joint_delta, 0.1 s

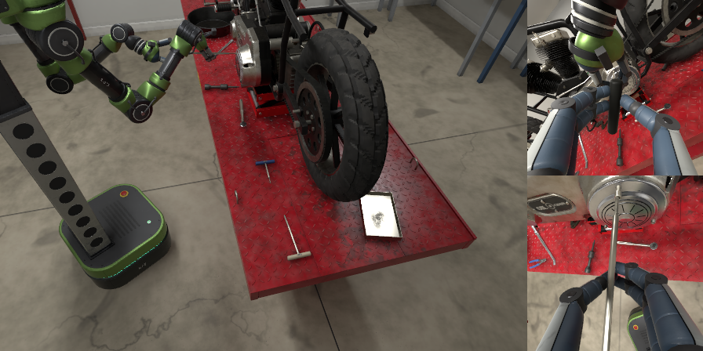R joints 0 19 112 36 -82 118, 663 -157 1075, 50 1 -87, -38 -89 -23, 0, tips 0 -5 145, 12 4 146, -12 3 147. L joints -29 2 124 30 -77 28, 547 -100 1116, 85 -51 -13, -44 -56 -70, 11, tips 0 14 144, 12 -14 146, -12 -13 145. Torso joints 657. Base. Camera -165 -1317 1906, 47 46 -76, 72 -70 2

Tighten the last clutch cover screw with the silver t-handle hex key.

R501500500501499499500t500502499i500499499m500498499 L488504502455482477489t500481491i500517492m500518491 B500500500
